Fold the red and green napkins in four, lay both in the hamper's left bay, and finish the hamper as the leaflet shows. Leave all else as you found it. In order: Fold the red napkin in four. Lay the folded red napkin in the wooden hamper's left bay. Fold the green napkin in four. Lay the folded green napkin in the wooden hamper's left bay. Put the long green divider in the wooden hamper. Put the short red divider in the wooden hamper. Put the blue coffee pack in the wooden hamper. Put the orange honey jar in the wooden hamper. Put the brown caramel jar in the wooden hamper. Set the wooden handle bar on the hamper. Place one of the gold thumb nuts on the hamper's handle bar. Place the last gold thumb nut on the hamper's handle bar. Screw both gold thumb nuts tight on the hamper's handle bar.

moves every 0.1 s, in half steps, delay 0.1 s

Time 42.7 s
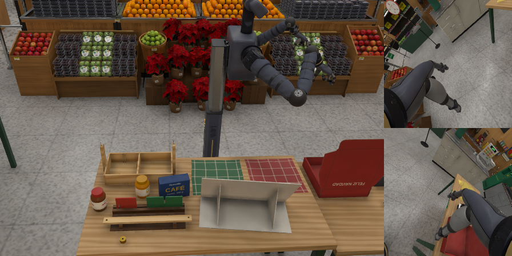C534 R690712699500600500600500500096t515488623i524605624m506606625r490540566l479539560e635703634 L695714835500600500400500500096t515512623i524395624m506394625r490460566l478461560e621714873

B506500448
B507500442
B508500437
B509500432
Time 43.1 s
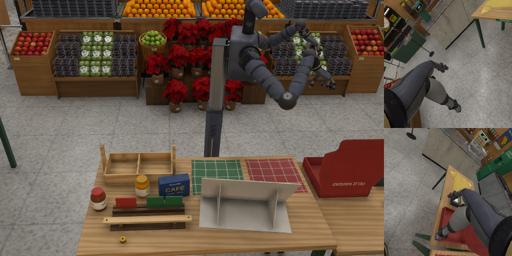C534 R682712681500600500599500485096t515488623i524605624m506606625r490540566l479539560e619703625 L709714814500600500401500514096t515512623i524395624m506394625r490460566l478461560e641714863

L500498497 B509500428
R499500499 B509500423
B510500420
R496500499 B511500417
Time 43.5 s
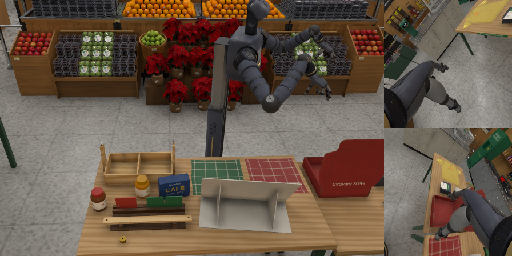C534 R667712655500600500592500462096t515488623i524605624m506606625r490540566l479539560e588703615 L724713778500600500407500538096t515512623i524395624m506394625r490460566l478461560e673714839

B511500414
B511499412
L499500499 B511499412
B510499413
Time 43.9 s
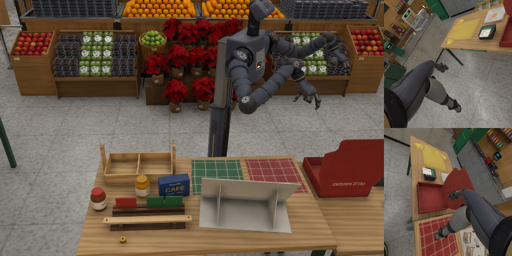C534 R647712635500600500582500443096t515488623i524605624m506606625r490540566l479539560e565703613 L730714743500600500418500557096t515512623i524395624m506394625r490460566l478461560e691714817

B510499414
B511499415
B511499418
B510499420
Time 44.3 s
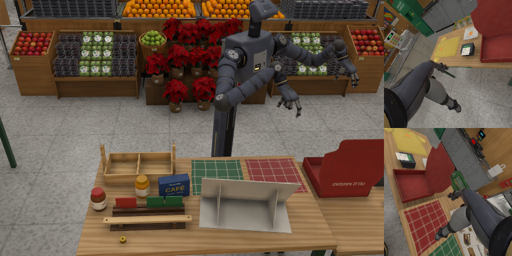C534 R619712618500600500565500424096t515488623i524605624m506606625r490540566l479539560e535703618 L727713702500600500435500576096t515512623i524395624m506394625r490460566l478461560e708714783

B509499424
B509500428
B509500433
R501498501 B508500438
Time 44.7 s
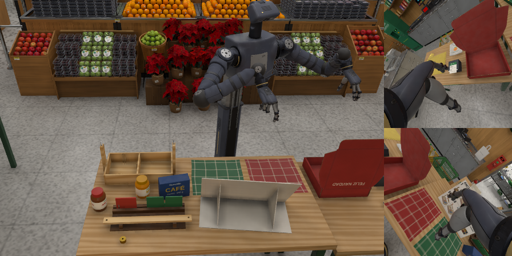C534 R592712609500600500546500411096t515488623i524605624m506606625r490540566l479539560e510703628 L715714667500600500453500588096t515512623i524395624m506394625r490460566l478461560e715714751

L501500501 B507500444
B506500450
B505500456
B505500463
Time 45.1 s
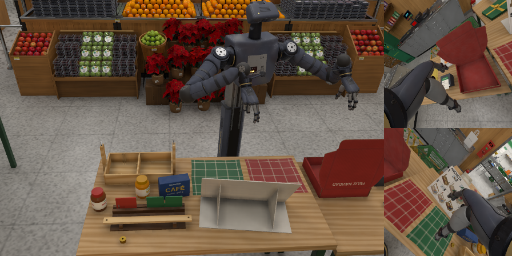C534 R571712607500600500531500405096t515488623i524605624m506606625r490540566l479539560e493703639 L702714643500600500469500595096t515512623i524395624m506394625r490460566l478461560e716714725

L501500504 B504500471
R503500500 B503500479
B502500486
R504498501 L503500503 B501500493
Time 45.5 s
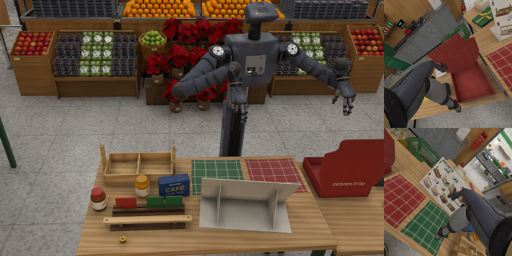C534 R559712607500600500521500402096t515488623i524605624m506606625r490540566l479539560e484703647 L692714630500600500478500598096t515512623i524395624m506394625r490460566l478461560e715714711

hold
L501498501
hold
hold
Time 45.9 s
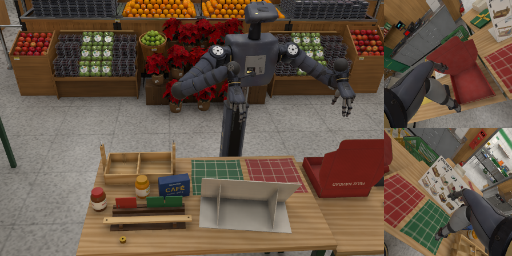C534 R558712607500600500520500402096t515488623i524605624m506606625r490540566l479539560e484703647 L692713629500600500479500598096t515512623i524395624m506394625r490460566l478461560e715714710

hold
R508518497t500505501i500491501m500494500 L486516492t500495501i500509501m500506500
R520536494500502500500t500512501i500485501m500488500 L472536483500502500500t500488501i500515501m500512500
R530556490500504500500i500486500m500488500 L457558472500506500500i500514500m500512500
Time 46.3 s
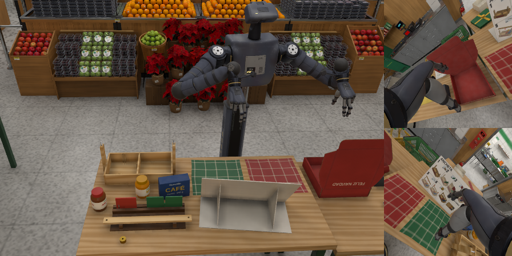C534 R559713607500600500521500402096t515489623i524603625m506605625r490540566l479539560e484704647 L691715629500600500479500598096t515511623i524397625m506395625r490460566l478461560e714715710

R534568486500506500500t500513500i500489500m500488500 L447572462500506500500t500487500i500511500m500512500
R535580484500506500500t500513500i500488500m500488500 L440580458500506500500t500487500i500512500m500512500
R535584484500506500500t500514500i500487500m500488500 L439582459500506500500t500486500i500513500m500512500
R537586486500506500500t500513500i500490500m500488500 L436580459500506500500t500487500i500510500m500512500
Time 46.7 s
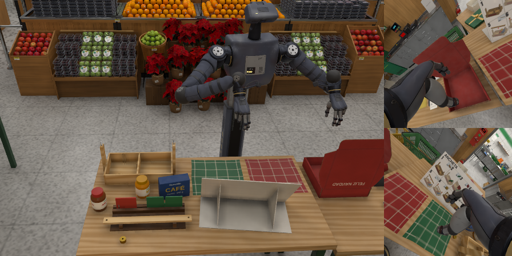C534 R566727604500600500517500401068t515505624i524586625m506589625r490540566l479539560e489711647 L681729622500600501483499599068t515495624i524414625m506411625r490460566l478461560e708722706

R542584486499506499500t500505500m500494500 L435576461500506500500t500496500m500506500
R544584487499506499500t500503500i500498500m500495500 L438578461497506500500t500497500i500502500m500505500
R545582488500506500500t500503500m500496500e538534501 L439580459497506500500t500497500m500504500
R542582488500506500500i500498500m500498500e538532501 L439580459500506500500
